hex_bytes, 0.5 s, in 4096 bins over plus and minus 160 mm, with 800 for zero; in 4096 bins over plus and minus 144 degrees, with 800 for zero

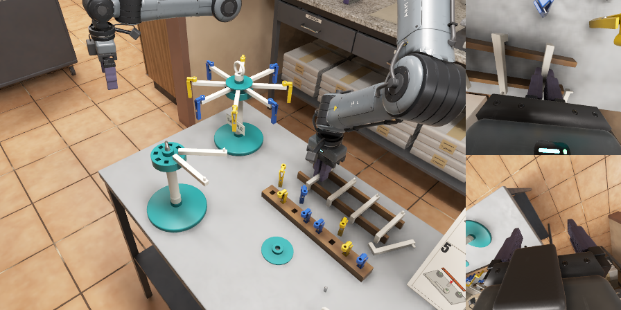R -371 570 961, -9 100 -3, -39 0 92, 94. L 250 759 734, 1 100 0, -64 0 77, 11. Base. Camera 1594, 0 68 73, 100 0 0

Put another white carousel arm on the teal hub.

80080080080080080000081280D6B6800800800FFF800800800
